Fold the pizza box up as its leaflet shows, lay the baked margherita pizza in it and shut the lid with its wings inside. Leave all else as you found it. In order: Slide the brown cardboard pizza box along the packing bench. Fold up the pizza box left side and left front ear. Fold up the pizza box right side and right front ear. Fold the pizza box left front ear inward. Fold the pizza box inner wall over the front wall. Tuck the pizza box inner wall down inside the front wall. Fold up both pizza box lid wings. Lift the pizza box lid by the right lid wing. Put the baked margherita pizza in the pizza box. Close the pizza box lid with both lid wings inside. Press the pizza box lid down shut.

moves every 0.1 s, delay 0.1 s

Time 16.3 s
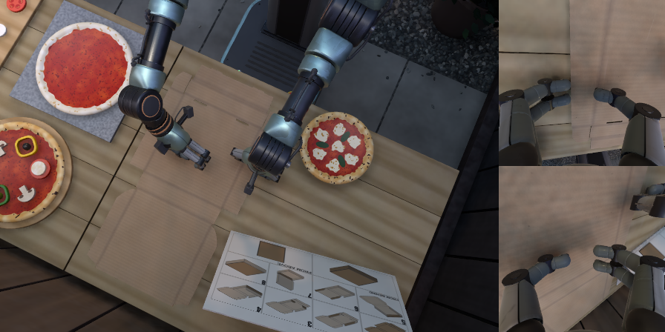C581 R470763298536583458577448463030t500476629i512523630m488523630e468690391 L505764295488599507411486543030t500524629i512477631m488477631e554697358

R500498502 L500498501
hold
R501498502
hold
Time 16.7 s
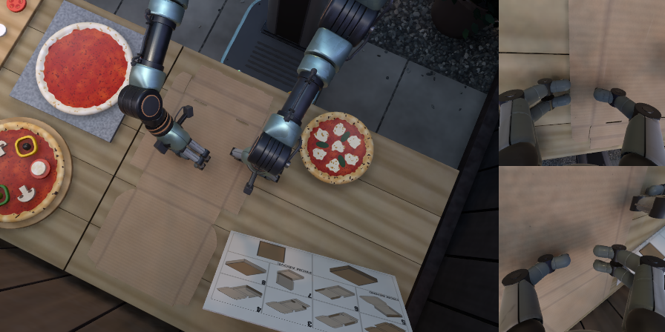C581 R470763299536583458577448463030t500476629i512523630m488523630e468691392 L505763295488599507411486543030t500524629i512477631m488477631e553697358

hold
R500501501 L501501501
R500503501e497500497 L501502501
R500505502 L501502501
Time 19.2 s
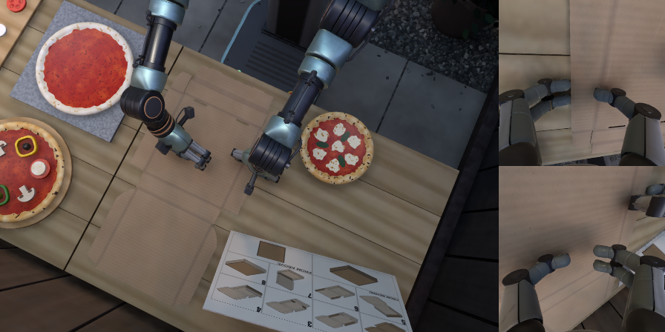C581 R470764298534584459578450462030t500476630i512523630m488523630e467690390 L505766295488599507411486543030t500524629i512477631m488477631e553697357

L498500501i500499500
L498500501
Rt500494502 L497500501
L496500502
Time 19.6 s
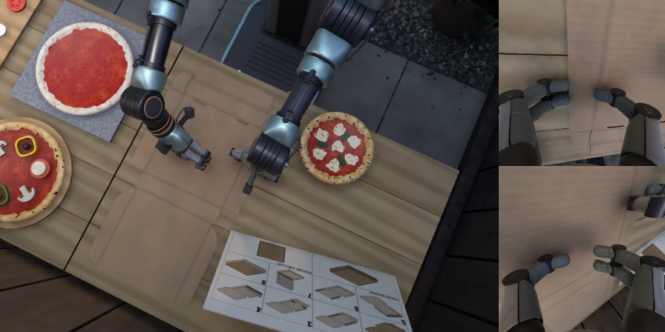C581 R470764298534584458578450462030t500476630i512523630m488523630e467690390 L504766295488599507411486543030t500524629i512477631m488477631e553697357

L496500502i500501500m500501500
Rt500495502
hold
Li500503499
Lm500503499
hold
Rt500496502 L497500502i500504499
L497498502m500504499
L497497502
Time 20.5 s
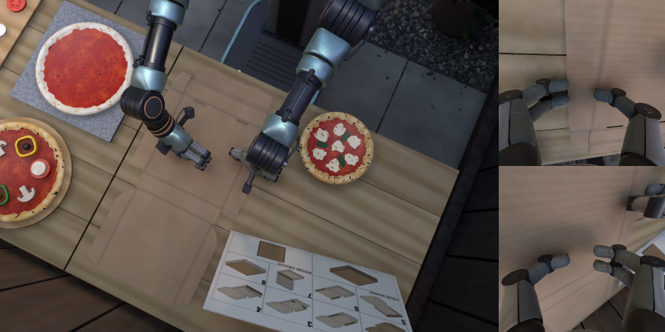C581 R470764298534584458578450462031t500475630i512523630m488523630e467690390 L504766295489599507411487543032t500524629i512475631m488475631e552696357

L497496502i500505499
L497495501m500505499
Rt500496501 L496494501
L496494502i500506498
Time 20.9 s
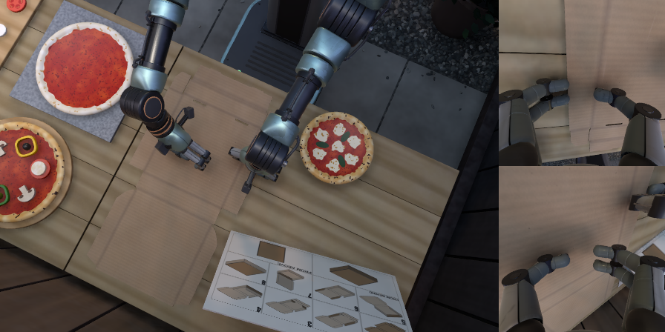C581 R470764298534584458578450462031t500475630i512523630m488523630e467690390 L504765295489599507411487543032t500524629i512476631m488476631e552697358

Rt500497501 L497495502i500503499m500502499
L499496501i500499500m500498500
Rt500496502 L499495501i500497500
L499496501i500497501
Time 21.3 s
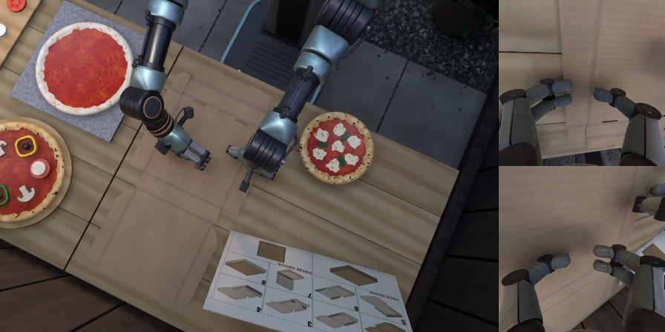C581 R470764298534584458578450462030t500476629i512523630m488523630e467690390 L502763296488599507411486543028t500524629i512479630m488479630e552697359

hold
hold
L500500500499500499500t500503500i500496500m500496500
Rt500496503 L500501500t500510503i500488504m500487505
L500501500499500498500t500513508i500487507m500487508
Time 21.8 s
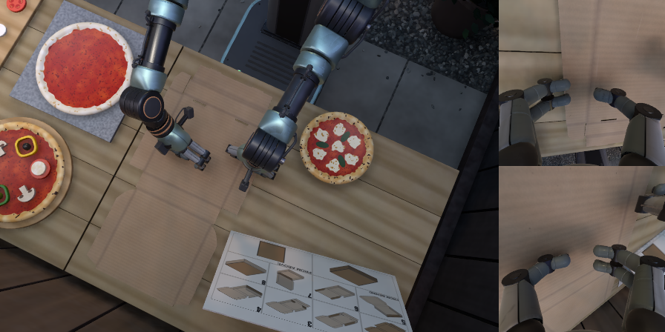C581 R470764298534584458578450462030t500476629i512523630m488523630e467690390 L502762296489599506411487543031t500525629i512476631m488477630e551697359

L500500499499500498500t500511508
L500500499499500498500i500493505m500494505
L501501500499500498500
Li500498502
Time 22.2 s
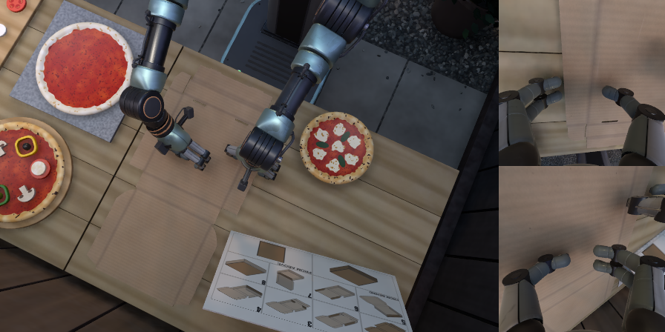C581 R470764298534584458578450462030t500476630i512523630m488523630e467690390 L502762296491600505410490543058t500538638i512463638m488463639e551697359

R502505503
hold
Lt500501500
hold
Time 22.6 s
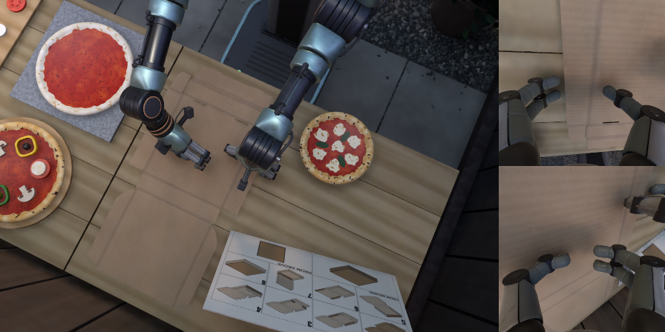C581 R470764298534584458578450463030t500476630i512523630m488523630e467690390 L502763296492600505410491543061t500539638i512461640m488461640e550697360

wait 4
L499501501
L498503502
L498502502
L498500501
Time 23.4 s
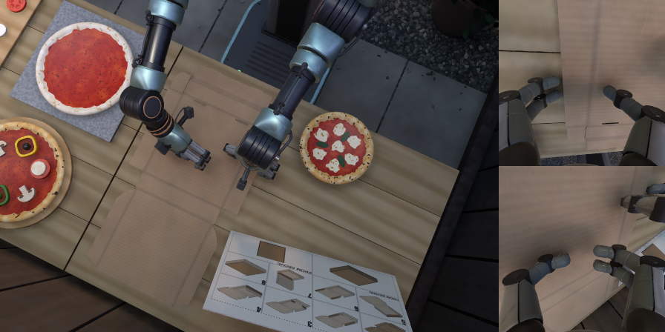C581 R470764298534584458578450463030t500476630i512523630m488523630e467690390 L502763296492600505410491543061t500540639i512461640m488461640e550697360

L497500501
L497500501
L497500502
L497500502
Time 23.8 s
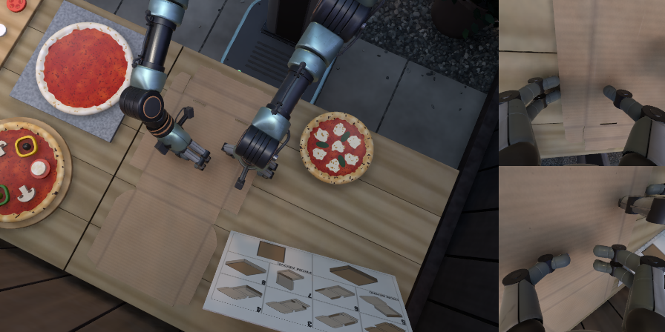C581 R470764298534584458578450463030t500476630i512523630m488523630e467690390 L501764297492600505410491543061t500540639i512461640m488461640e549696360

L497500502m500499500
L497500502
L497500502
Rt500497502 L496500502i500502500m500501500
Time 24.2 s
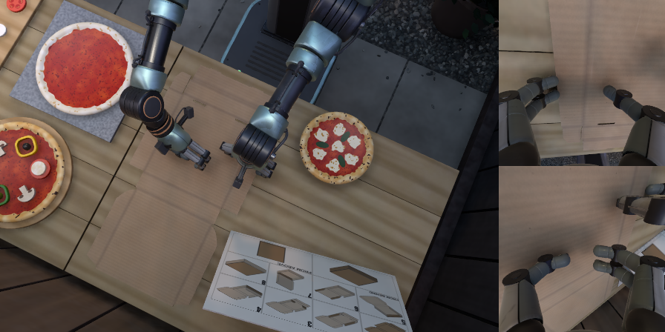C581 R470764298534584458578450463030t500476630i512523630m488523630e467690390 L500764298493600504410491543063t500540639i512459640m488459640e549696360

Lm500502500
Li500503500m500503500
Li500504500
Lm500504500
Li500505500
L498501502m500505500
L497501502i500506499
L496500502
Lm500506499
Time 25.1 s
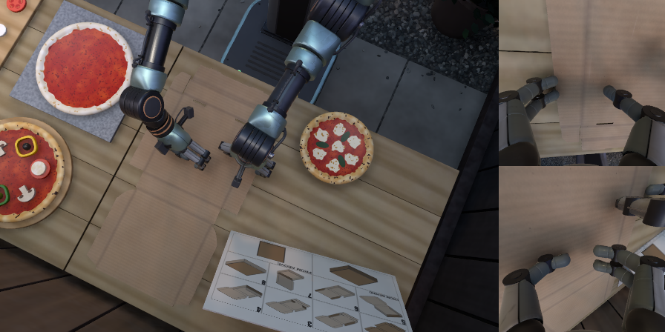C581 R470764298534584458578450463030t500476630i512523630m488523630e467690390 L499763298493600504410492543064t500540639i512459640m488459640e548696360

Li500507499
Li500508499m500507499
L497500502
Li500509499m500508499
hold
Rt500497501 Li500509499m500508499
Li500510499m500509499
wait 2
Rt500498501 L496499502
L496497502501501502500i500510498m500509499
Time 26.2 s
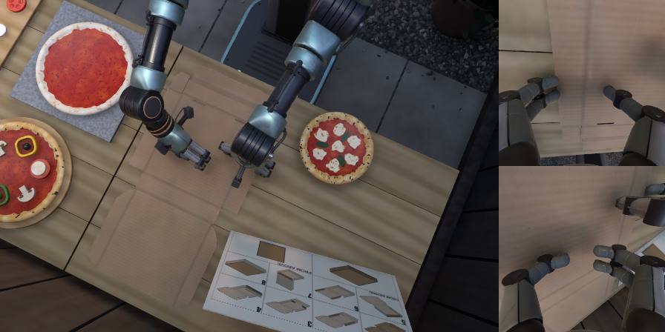C581 R470764298534584458578450463031t500475630i512523630m488523630e467690390 L499763298493600504410492543062t500540639i512460640m488460640e548696360

L496495502502501503500
L497495502502500503500
Rt500499501 L497495502501500503500
L497495502501500503500m500507499
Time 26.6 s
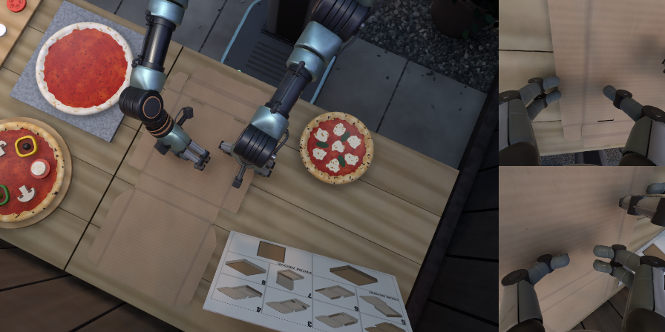C581 R469764298534584458578450463031t500475630i512523630m488523630e467690390 L499762298490599506410489543061t500540639i512461640m488462640e549696360

L497494501501500503500i500508499
Rt500500501 L496494501501500503500m500506499
Li500496501m500497500
Li500493501m500494500
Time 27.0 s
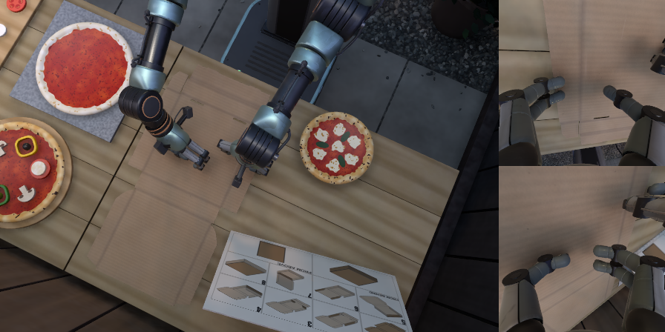C581 R469764298534584458578450463030t500476630i512523630m488523630e467690390 L498760298486599508411485543054t500540639i512469639m488468639e550697360

Lm500494501
Li500496500
hold
hold
L501499499
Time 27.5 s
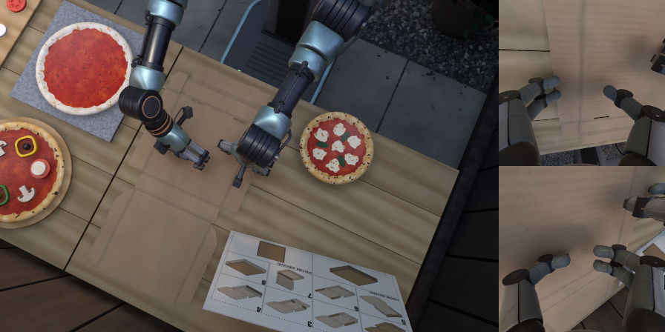C581 R469764298534584458578450463030t500476630i512523630m488523630e467690390 L498760298486599508411484543061t500540639i512461640m488462640e550697360

hold
L501500500
L501500500
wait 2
B496500500
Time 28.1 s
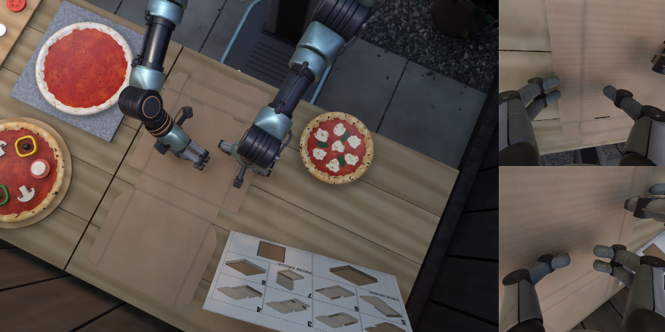C581 R469764298534584458578450463030t500476630i512523630m488523630e467690390 L499760298486599508411485543061t500540639i512461640m488462640e550697360

B485500500
B470500500
B456500500
B446500499
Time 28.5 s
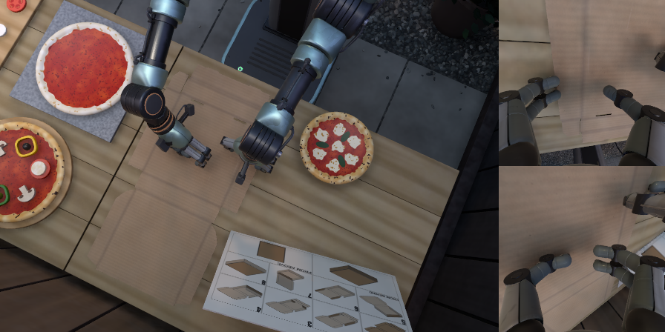C581 R471764302534584458578450463028t500478629i512523630m488523630e470690396 L501761302487599508411485543061t500540639i512461640m488462640e553697366

Rt500496502 B443500499
Rt500495502 B446500500
B455500500
B467500500
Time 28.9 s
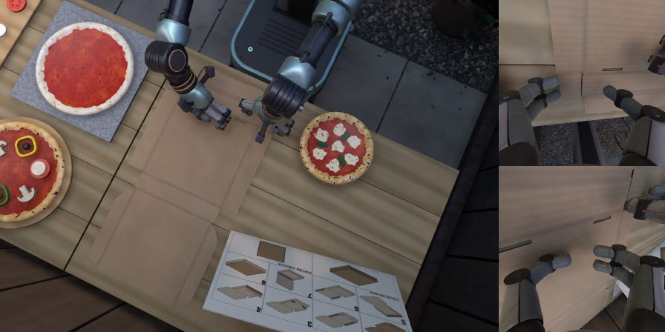C581 R483764326535584458578449464029t500477630i512523630m488523630e480690418 L512759326486599507411484543061t500540639i512461640m488462640e563697388

B482500500
hold
Rt500497501
hold
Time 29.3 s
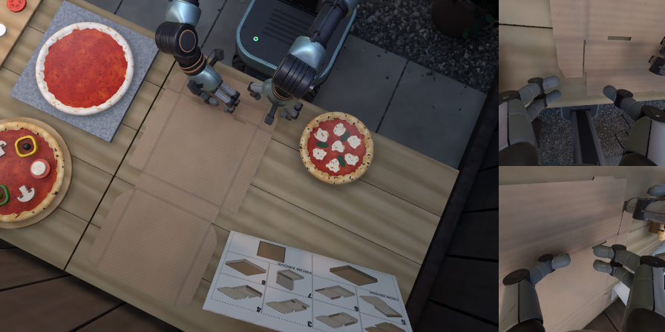C581 R487764334535584458578449464030t500476630i512523630m488523630e484690426 L516760334486599507411484543061t500540639i512461640m488462640e567696395

Rt500496502
Rt500495503
hold
hold
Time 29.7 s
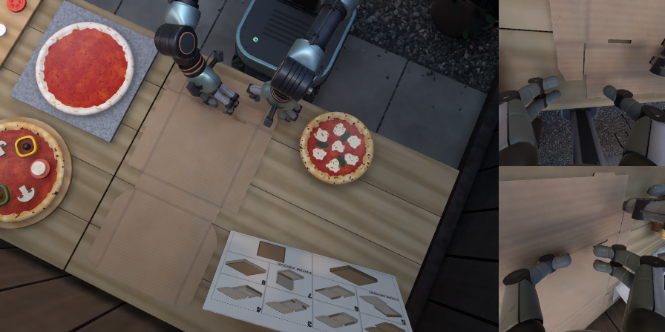C581 R487764334534584458578450462029t500477629i512523630m488523630e485690426 L516760333486599508411484543061t500540639i512461640m488462640e567697395

Rt500495502
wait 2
R494490503504505498500t500486502i500508500m500508500 L502492497499506501500t500508507i500492507m500492507
R489480506507510497500t500479508i500516510m500516510 L505485493499512503500t500515507i500484507m500488506
R487477507507511496500t500480513i500522516m500522516 L506483492499514503500t500523505i500482505m500479504
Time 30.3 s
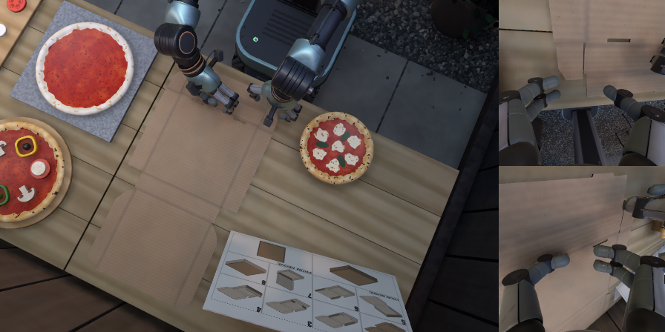C581 R486763334534585460576450458036t500472631i512524631m488524631e485691426 L516759333486599508413484546066t500542641i512459642m488459642e567697395

R488480509508511495500t500480512i500523513m500523513 L506484493498515503500t500525501i500480502m500475501
R489484508508512496500t500480507i500526506m500526506 L504487495498515503500t500520500i500483501m500478500
R489490507508512496500t500477503i500526502m500526502 L503491495498514503500
R489496507508512497500t500482500i500516501m500516501 L501495495498514503500i500493499
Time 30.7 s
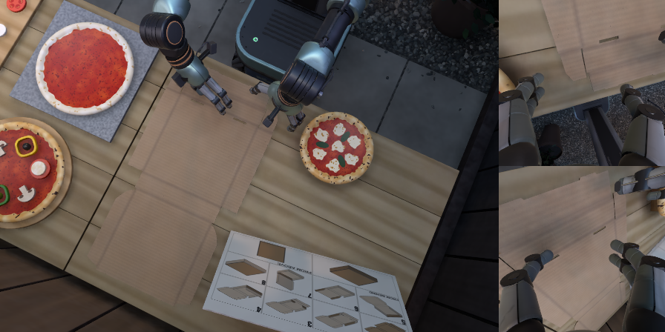C581 R481754337532588464564452440092t500444646i512554647m488554647e484692429 L519753330483598509426482565122t500571646i512433647m488431647e569696393

R489498506508512498500i500510499m500510499 L499498495498514503500
R489499507507513498500t500495499 L498499496498514503500
R489498507507513498500 L499500497498514502500
R489499508507512499500i500502500m500502500 L499499496497514502500i500499500
